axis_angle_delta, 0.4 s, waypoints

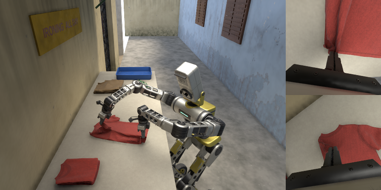R 600 -346 99, 24 -33 -91, -81 -58 0, 4. L 395 -95 54, -1 -1 -100, -75 -66 1, 2. Base. Camera 979 819 923, -48 -75 -45, -84 54 -1

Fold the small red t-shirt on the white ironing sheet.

right position: -2.4 -2.5 -3.5; rotation: 0.19 0.12 -0.97 11.2; gripper: 0.5
left position: -1.1 -1.1 -1.3; rotation: 0.05 -0.05 -1.00 9.4; gripper: 0.0
base: 0.0 0.0 0.0
